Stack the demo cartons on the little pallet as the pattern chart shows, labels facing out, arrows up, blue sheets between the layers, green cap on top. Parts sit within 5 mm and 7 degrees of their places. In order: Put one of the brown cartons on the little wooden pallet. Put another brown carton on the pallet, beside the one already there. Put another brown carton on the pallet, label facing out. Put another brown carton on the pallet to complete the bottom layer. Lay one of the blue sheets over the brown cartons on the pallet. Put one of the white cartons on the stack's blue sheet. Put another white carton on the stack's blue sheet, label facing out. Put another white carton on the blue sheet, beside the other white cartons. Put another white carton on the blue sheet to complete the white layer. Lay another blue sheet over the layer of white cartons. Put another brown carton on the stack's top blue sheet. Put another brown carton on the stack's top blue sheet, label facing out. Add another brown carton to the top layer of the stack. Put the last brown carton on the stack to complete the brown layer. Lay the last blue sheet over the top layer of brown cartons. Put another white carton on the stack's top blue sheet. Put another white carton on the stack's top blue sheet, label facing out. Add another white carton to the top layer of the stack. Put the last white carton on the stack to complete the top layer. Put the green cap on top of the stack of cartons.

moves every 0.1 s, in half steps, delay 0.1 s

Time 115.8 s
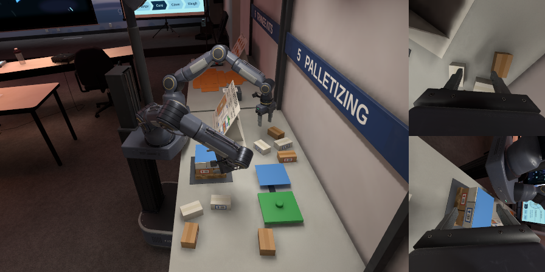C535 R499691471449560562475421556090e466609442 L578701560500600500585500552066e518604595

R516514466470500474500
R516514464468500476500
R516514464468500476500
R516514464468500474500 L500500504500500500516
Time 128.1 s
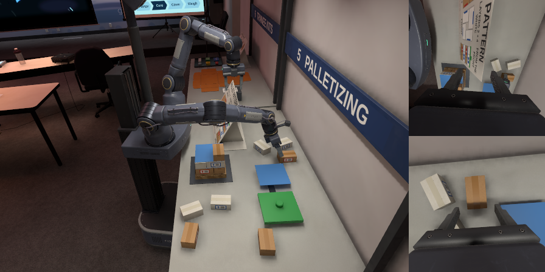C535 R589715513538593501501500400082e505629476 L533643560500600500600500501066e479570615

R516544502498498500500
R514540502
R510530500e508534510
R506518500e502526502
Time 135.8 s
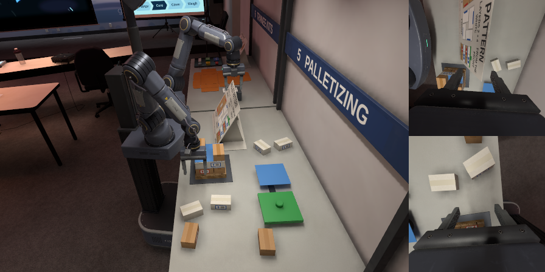C535 R479700458500599483400502508082e439575466 L533643560500600500600500501066e479570615

R488530390510504498500e492536446
R488528392510504498500e490540444
R488528392510504500500
R488530394510504500500
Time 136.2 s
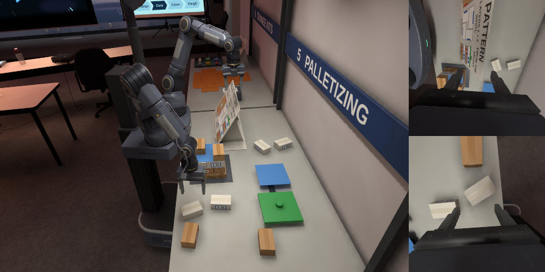C535 R476707435500600491401501512082e438582456 L533643560500600500600500501066e479570615

R490528400508504498500
R490524406508504498500
R492518430506502500500
R494512456504502500500
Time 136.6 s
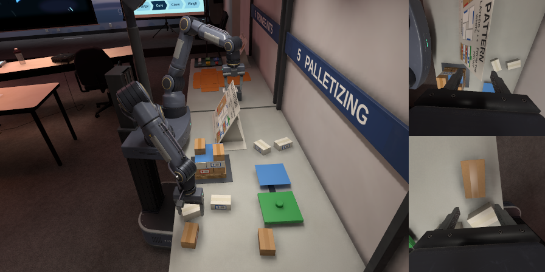C535 R474713413500600498401501515082e435593444 L533643560500600500600500501066e479570615

R496504480
hold
hold
hold
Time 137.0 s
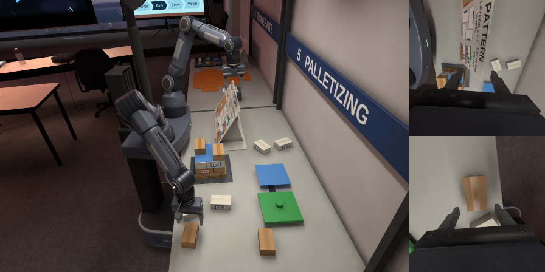C535 R474715406500600501401500516082e434597440 L533643560500600500600500501066e479570615

hold
hold
R500496504
hold
R500498504
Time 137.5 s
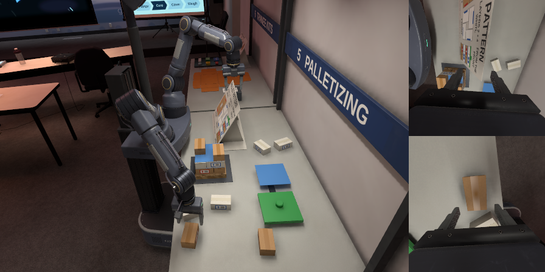C535 R474715406500600500401500516082e435597440 L533643560500600500600500501066e479570615

hold
hold
R498516502
R498536502
R498548502
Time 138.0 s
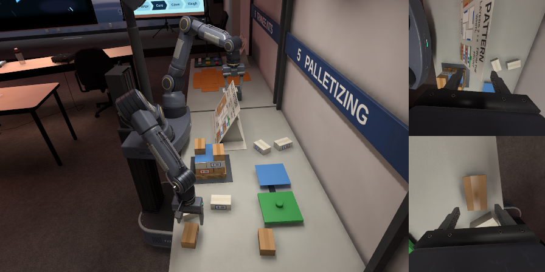C535 R474716407500600500401500516082e435598440 L533643560500600500600500501066e479570615

R498546500
R500536502
R498524502500500500462
R498512502
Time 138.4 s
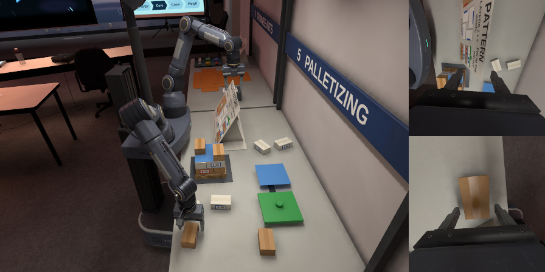C535 R474726407500600501401500516082e437604436 L533643560500600500600500501066e479570615

hold
hold
hold
hold
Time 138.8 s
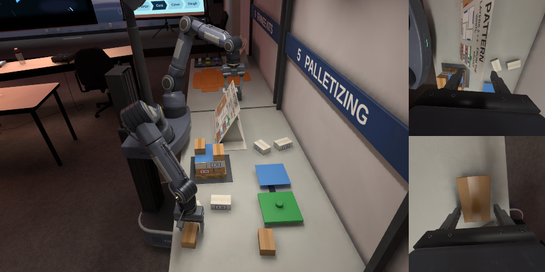C535 R474728407500600500401500516071e438605435 L533643560500600500600500501066e479570615

hold
hold
R498480502
R500458504498502500500
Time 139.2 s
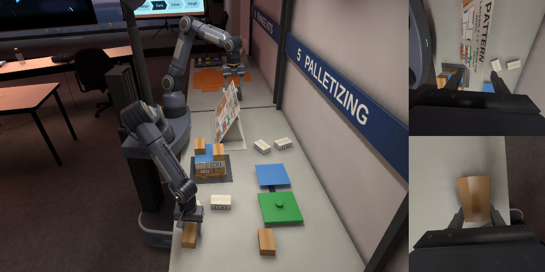C535 R474728407500600500401500516054e438605435 L533643560500600500600500501066e479570615

R504428516498508500500
R508414536500516500500
R512422558500528500500
R516448574500536500500
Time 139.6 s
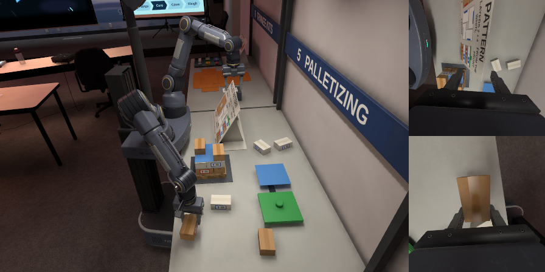C535 R475715410500600500402500522054e436595442 L533643560500600500600500501066e479570615

R518464580502538502500
R520470582502538500500
R520474584500538500500
R520474582500538500500
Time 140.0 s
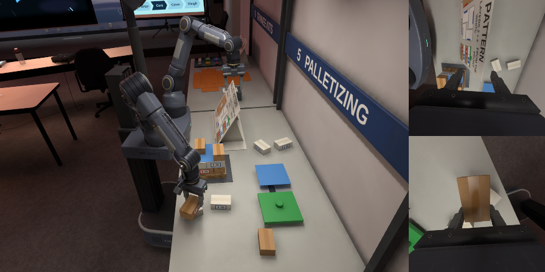C535 R479706426500600500412500547054e438585452 L533643560500600500600500501066e479570615

R518472582500540500500
R518474580500540500500
R520474582500540500500
R520474584500540500500
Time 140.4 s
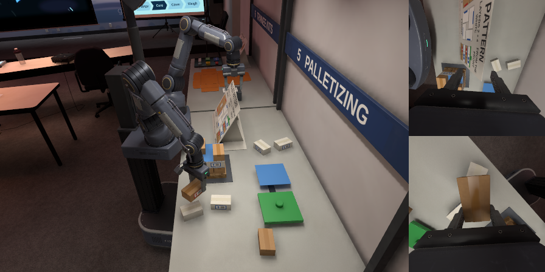C535 R483701443500600500429500570054e440579460 L533643560500600500600500501066e479570615

R518472582502538500500
R518474582502538500500
R518474582500540500500
R518474582500540500500
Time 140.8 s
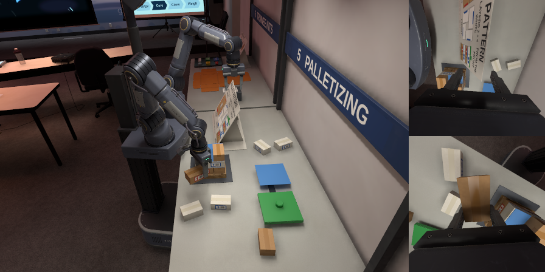C535 R487695460500600500452500588054e440574467 L533643560500600500600500501066e479570615

R520474582500540500500
R518474580502538500500
R518476578502538500500
R516478572500534500500
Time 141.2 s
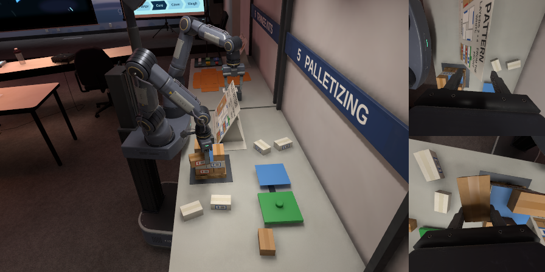C535 R492690477500600500479500598054e441572472 L533643560500600500600500501066e479570615

R512484554500526500500
R508488536502518500500
R502492518
R500496506500502500500
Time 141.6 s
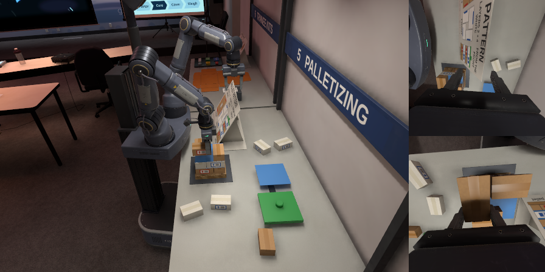C535 R495687489500600500499500600054e443571474 L533643560500600500600500501066e479570615

hold
hold
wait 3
R498500498
hold
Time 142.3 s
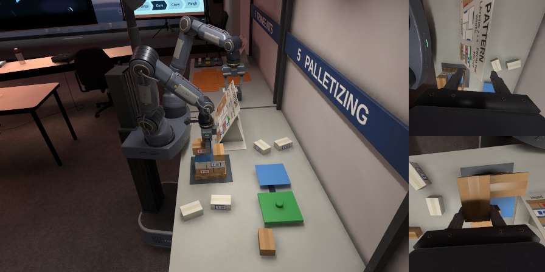C535 R495686490499600500500500600054e443571474 L533643560500600500600500501066e479570615

hold
R498498502
hold
R498506502e506506490
R498520502
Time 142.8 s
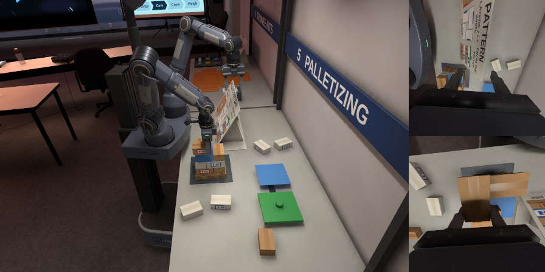C535 R495687490499600500500500600054e443571474 L533643560500600500600500501066e479570615

R496534502
R496542504
R498540504
R502530506
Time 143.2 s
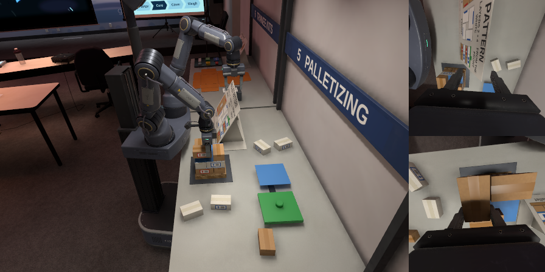C535 R495693490499600500500500600054e449574472 L533643560500600500600500501066e479570615

R502518506
R502512506
R502508504500500498514
R500504502500500498512
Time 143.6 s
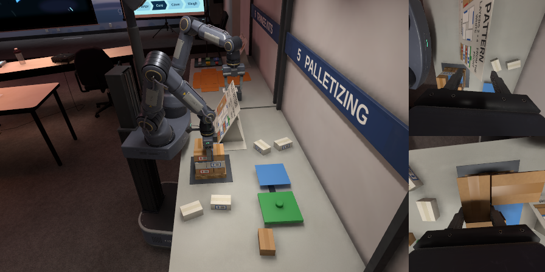C535 R495698491500600500500500600054e455576471 L533643560500600500600500501066e479570615

R498500500500500500500
hold
hold
R498498502
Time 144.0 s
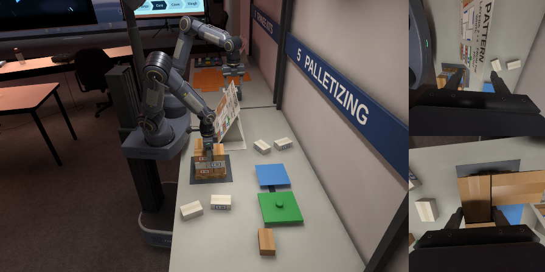C535 R495699491500600500500500600066e455576471 L533643560500600500600500501066e479570615

hold
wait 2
R498480500
R500460500
R504440492500496500500
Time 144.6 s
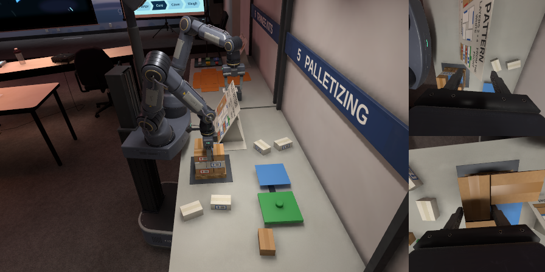C535 R495696491500600500500500600066e454576471 L533643560500600500600500501066e479570615

R510432478498490500500
R524446452496478500500
R538470430496468502516
R546490418496462502500
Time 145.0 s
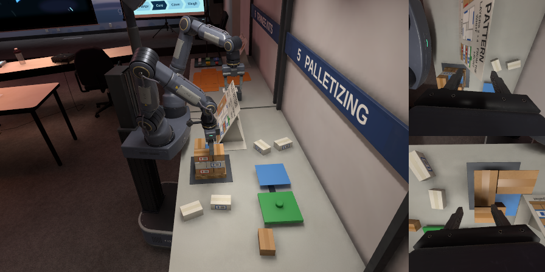C535 R499685484500600498488502599066e444572472 L533643560500600500600500501066e479570615

R546500416494460502500
R544508418494460502500
R544514418494462502500
R544522418494462502500
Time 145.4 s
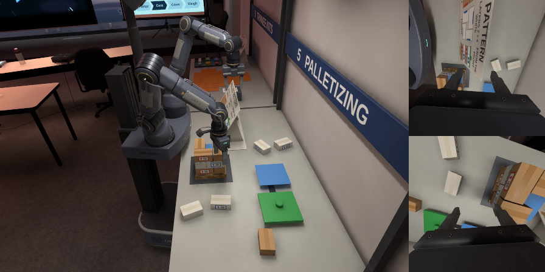C535 R509685466499600495461504592082e449576467 L533643560500600500600500501066e479570615

R544526416494462502500
R544528416494462502500
R544530416492462502500
R546534416492460502500
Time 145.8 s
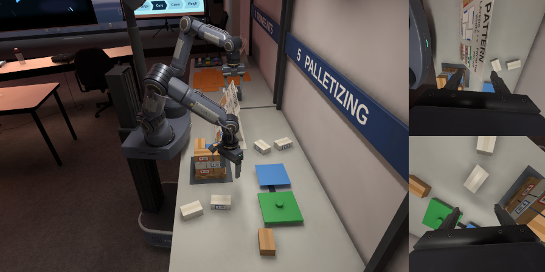C535 R519691448499600492437506577082e457584460 L533643560500600500600500501066e479570615

R546536418494462502500
R544536418494462504500
R544536420494462504500
R546538420494462504500
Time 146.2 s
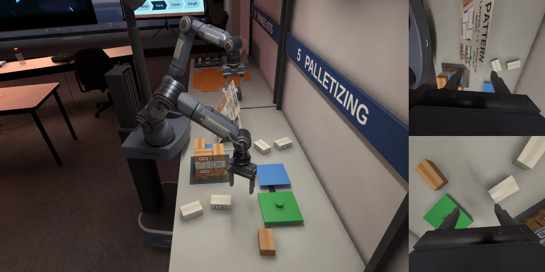C535 R529699430498599487417506556082e465595453 L533643560500600500600500501066e479570615

R546538418494462506500
R546538418494462506500
R546538418494460504500
R542536422494464504500
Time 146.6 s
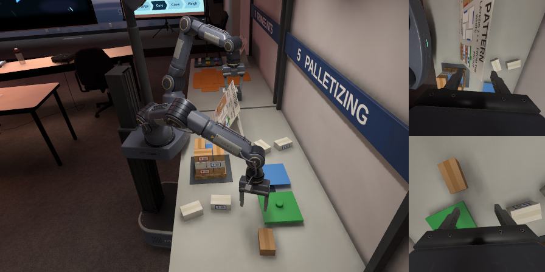C535 R539708412498599484405503530082e474611447 L533643560500600500600500501066e479570615

R540530430494468506500
R532524446494474504500
R520514468496482502500
R508504486
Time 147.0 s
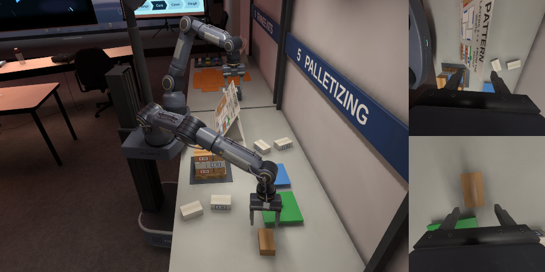C535 R546714399498598480400500510082e482629445 L533643560500600500600500501066e479570615

hold
hold
hold
hold
hold
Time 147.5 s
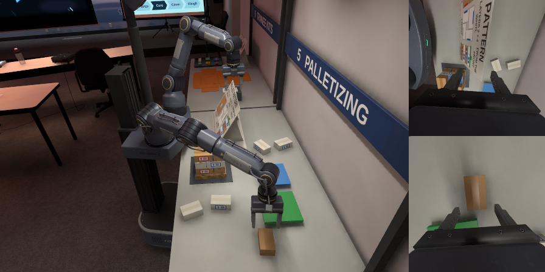C535 R547715397498598480400500507082e483632445 L533643560500600500600500501066e479570615

R500496504
hold
R500496504
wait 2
R498516498
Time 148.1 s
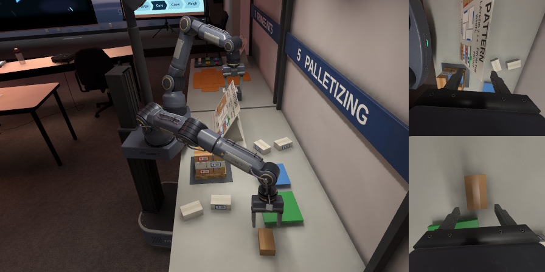C535 R548715398498598480400500507082e483631445 L533643560500600500600500501066e479570615

R496534494
R496548492
R496546492498498500500
R496538496
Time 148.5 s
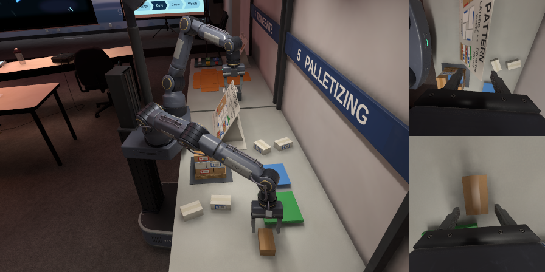C535 R547722396498598480400500507082e484637445 L533643560500600500600500501066e479570615

R498522498498500498462
R498510500
R498502500
hold
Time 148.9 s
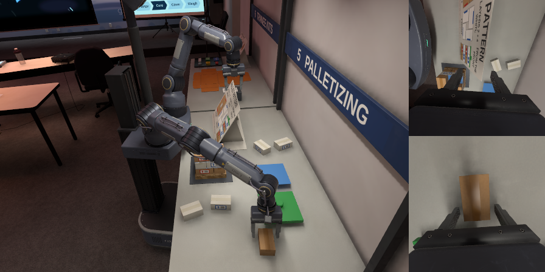C535 R547727395499598479400500507082e485641445 L533643560500600500600500501066e479570615

R498498502
hold
hold
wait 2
R498478502
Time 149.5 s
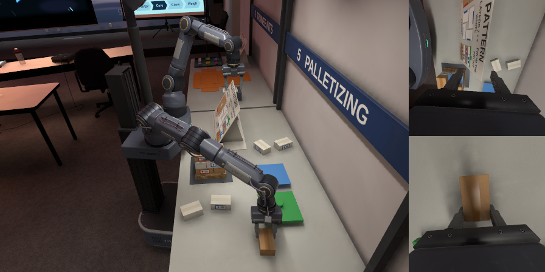C535 R547727395499598479400500507054e485641445 L533643560500600500600500501066e479570615

R496456504
R492428518500494500500e480442490
R486412536502486502500
R474416560504476502500
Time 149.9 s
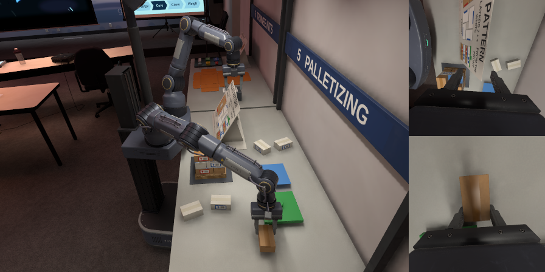C535 R547720396499598479400500506054e483634444 L533643560500600500600500501066e479570615

R464434584504468502500
R458450596504464502500
R458458600506462502500
R458460604506460502500
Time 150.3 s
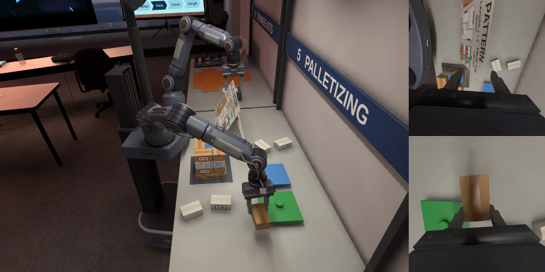C535 R540705411502598481401499485054e472612444 L533643560500600500600500501066e479570615

R458460600504462502500
R458460602504462502500
R458462600504462502500
R458460602504460500500
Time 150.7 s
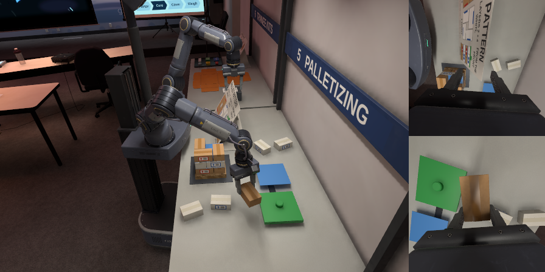C535 R531697432506599485409499458054e462597449 L533643560500600500600500501066e479570615

R460460600502460500500
R458462602502460500500
R458464602502460500500
R458468600502462500500
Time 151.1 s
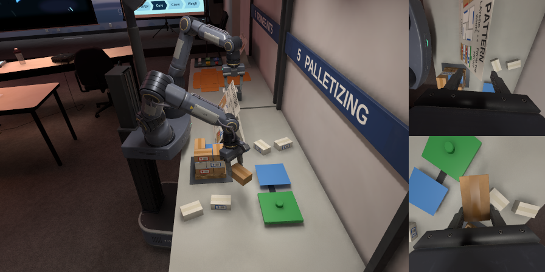C535 R523689454510599489426500433054e453586455 L533643560500600500600500501066e479570615

R460472600502462498500
R460478600500462498500
R460484600500462498500e480482520
R460490602500460498500
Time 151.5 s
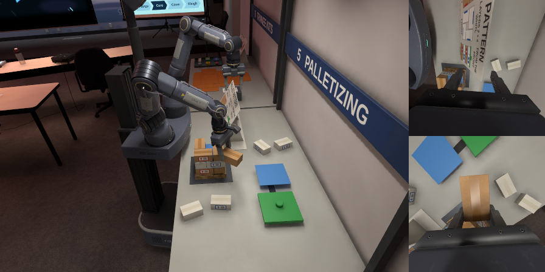C535 R514684474513599492447501415054e446579462 L533643560500600500600500501066e479570615

R458496598500462498500
R458500602500460496500
R458504600500460496500
R460510594500464496500
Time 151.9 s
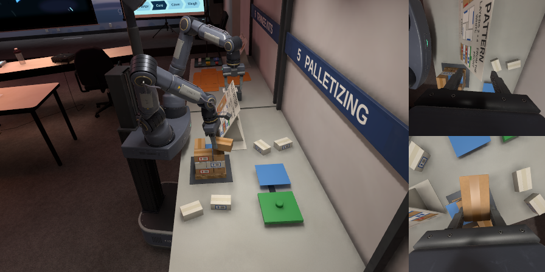C535 R505683495517598496474501403054e444576466 L533643560500600500600500501066e479570615

R464512586500468496500
R472510566500474496500
R482508542500484498500
R490504522500492500500
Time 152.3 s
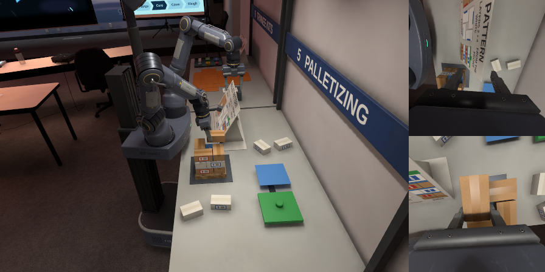C535 R498685513521598500497500400054e449576468 L533643560500600500600500501066e479570615

hold
hold
hold
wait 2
R498500498
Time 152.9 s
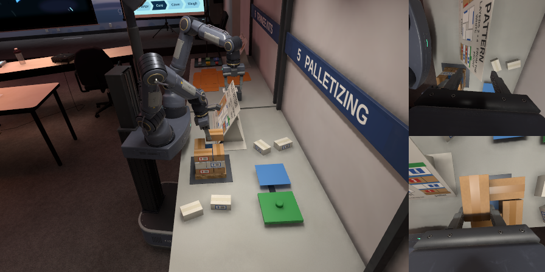C535 R497686515520598500501500400054e451576468 L533643560500600500600500501066e479570615

hold
hold
hold
R498514502
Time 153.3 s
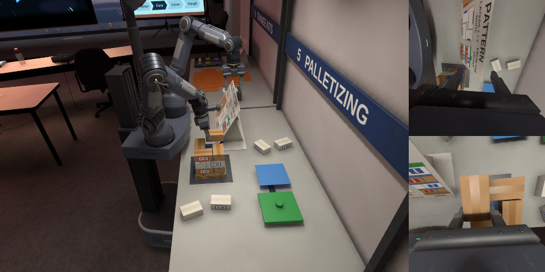C535 R497686515520598500501500400054e451576468 L533643560500600500600500501066e479570615

R498530502500500498500
R500540502
R500542500
R496536498
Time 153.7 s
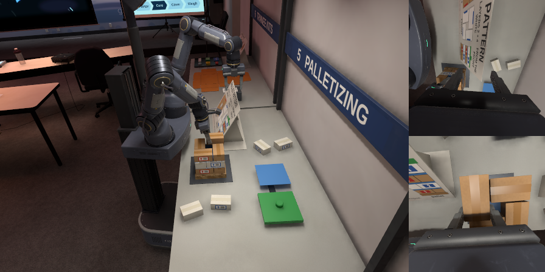C535 R497693515521598500501500400054e457579468 L533643560500600500600500501066e479570615

R492524498
R492514498
R494510496498502500515
R496506498498500500512
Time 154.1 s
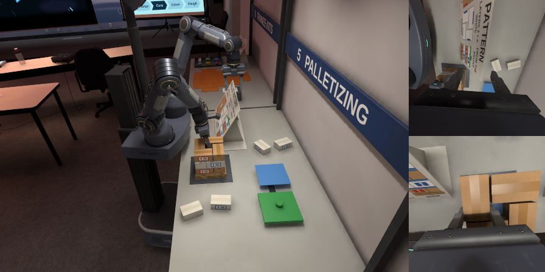C535 R496698514521598500501500400054e463582467 L533643560500600500600500501066e479570615

hold
hold
hold
hold
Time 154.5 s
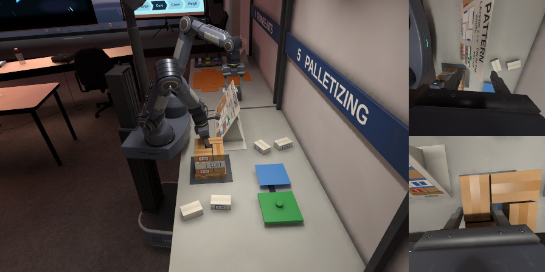C535 R496699514521598500501500400066e464582467 L533643560500600500600500501066e479570615

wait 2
R498480500
R498460500500502500500
R500448498504506500500
R502446498508510502500
